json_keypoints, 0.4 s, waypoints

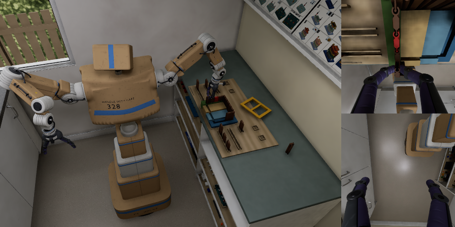R 255 -381 269, 0 0 -100, 0 100 0, 126, tips 0 -74 146, 0 74 147. L -55 600 120, -2 -19 -98, 100 1 -2, 3, tips 0 8 145, 0 -11 145. Base. Camera 1192 -22 1390, -67 18 -72, 27 96 -1
{"right": {"points": [254.9, -381.0, 388.6, 254.6, -454.0, 268.5, 254.7, -307.9, 268.6], "thumb": [0.0, -74.4, 146.1], "index": [0.0, 73.6, 146.7]}, "left": {"points": [-52.7, 623.5, 237.4, -43.7, 600.4, 119.4, -66.3, 600.2, 119.9], "thumb": [0.0, 8.4, 144.7], "index": [0.0, -10.7, 145.4]}, "base": [0.0, 0.0, 0.000]}

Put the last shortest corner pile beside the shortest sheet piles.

{"right": {"points": [254.9, -381.6, 388.4, 254.6, -454.6, 268.4, 254.6, -308.5, 268.4]}, "left": {"points": [-52.4, 622.5, 230.3, -44.8, 599.6, 112.3, -64.8, 599.5, 112.7], "thumb": [0.0, -9.4, 134.8], "index": [0.0, 17.7, 129.2]}}
